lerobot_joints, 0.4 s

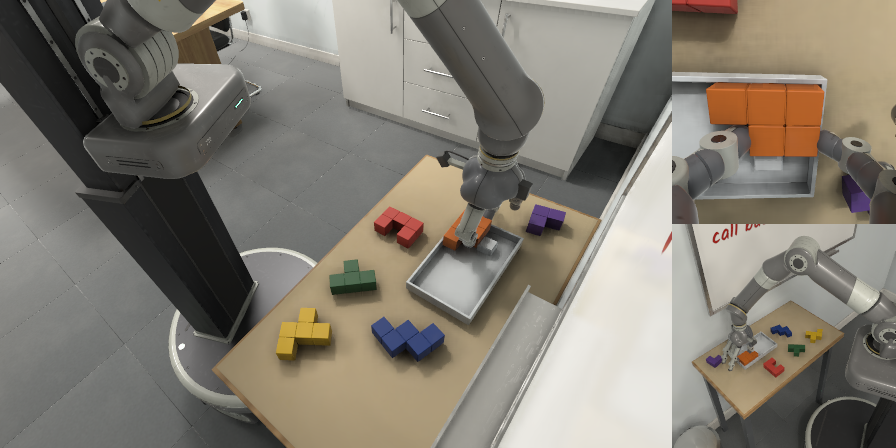R joints -2 53 1 90 -6 43 -77, 658 45 48, 0 6 -100, 43 90 5, 53, tips 0 -39 175, 30 97 176, 0 37 177, -30 94 176. Torso joints 780. Base. Camera 595 -503 646, -28 62 -74, 95 28 -12
{"j1.pos": -2.1, "j2.pos": 53.0, "j3.pos": 0.9, "j4.pos": 90.2, "j5.pos": -6.5, "j6.pos": 43.0, "j7.pos": -77.0, "grip.pos": 35, "thumb_x.pos": 0.0, "thumb_y.pos": -39.0, "thumb_z.pos": 175.3, "index_x.pos": 30.3, "index_y.pos": 97.3, "index_z.pos": 175.6, "middle_x.pos": 0.0, "middle_y.pos": 36.8, "middle_z.pos": 177.4, "ring_x.pos": -30.3, "ring_y.pos": 94.1, "ring_z.pos": 176.4, "t1.pos": 780.2, "forward.pos": 0.0, "left.pos": 0.0, "turn_left.pos": 0.0}

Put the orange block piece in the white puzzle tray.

{"j1.pos": -2.1, "j2.pos": 53.2, "j3.pos": 0.9, "j4.pos": 90.2, "j5.pos": -6.4, "j6.pos": 42.8, "j7.pos": -76.9, "grip.pos": 25, "thumb_x.pos": 0.0, "thumb_y.pos": -27.0, "thumb_z.pos": 172.3, "index_x.pos": 30.3, "index_y.pos": 97.0, "index_z.pos": 175.8, "middle_x.pos": 0.0, "middle_y.pos": 16.8, "middle_z.pos": 172.4, "ring_x.pos": -30.3, "ring_y.pos": 94.0, "ring_z.pos": 176.4, "t1.pos": 780.2, "forward.pos": 0.0, "left.pos": 0.0, "turn_left.pos": 0.0}
